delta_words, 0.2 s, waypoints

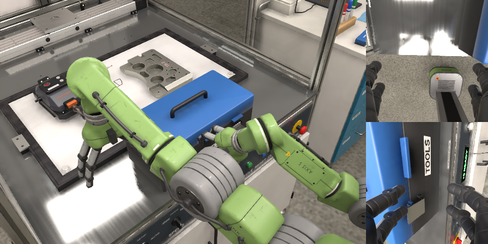R 55 752 670, -41 77 49, 50 64 -58, 60, tips 18 -38 147, 18 38 147, -18 38 147, -18 -39 147. L -200 642 548, 0 100 0, 76 0 65, 126, tips 18 74 147, 18 -74 147, -18 -74 147, -18 74 147. Camera 1798, -3 69 73, 100 4 0

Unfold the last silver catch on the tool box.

R left 38 up 2 near 22 tipaway 0 open 1t500500500i500500500m500500500r500500500 L right 0
